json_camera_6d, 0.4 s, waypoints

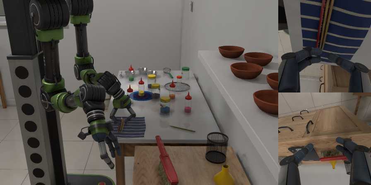R -89 229 1011, 38 90 24, 12 -30 95, 59, tips 0 -39 145, 12 38 147, -12 38 147. L -82 156 1459, 2 95 32, 100 -3 3, 13, tips 0 15 130, 12 -15 131, -12 -15 131. Base. Camera 728, -1 -93 -37
{"right": {"position": [-0.089, 0.229, 1.011], "rotation": [-0.919, 0.328, 0.218, 0.117, -0.301, 0.946], "gripper": 0.059, "thumb": [0.000, -0.039, 0.145], "index": [0.012, 0.038, 0.147], "middle": [-0.012, 0.038, 0.147]}, "left": {"position": [-0.082, 0.156, 1.459], "rotation": [-0.035, -0.315, 0.949, 0.999, -0.026, 0.028], "gripper": 0.013, "thumb": [0.000, 0.015, 0.130], "index": [0.012, -0.015, 0.131], "middle": [-0.012, -0.015, 0.131]}, "base": [0.000, 0.000, 0.000]}

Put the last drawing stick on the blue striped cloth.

{"right": {"position": [-0.089, 0.229, 1.011], "rotation": [-0.919, 0.327, 0.218, 0.117, -0.302, 0.946], "gripper": 0.059, "thumb": [0.000, -0.039, 0.145], "index": [0.012, 0.037, 0.146], "middle": [-0.012, 0.037, 0.146]}, "left": {"position": [0.013, 0.147, 1.461], "rotation": [-0.388, -0.310, 0.868, 0.921, -0.152, 0.358], "gripper": 0.014, "thumb": [0.000, 0.016, 0.130], "index": [0.012, -0.015, 0.131], "middle": [-0.012, -0.015, 0.131]}, "base": [0.000, 0.000, 0.000]}
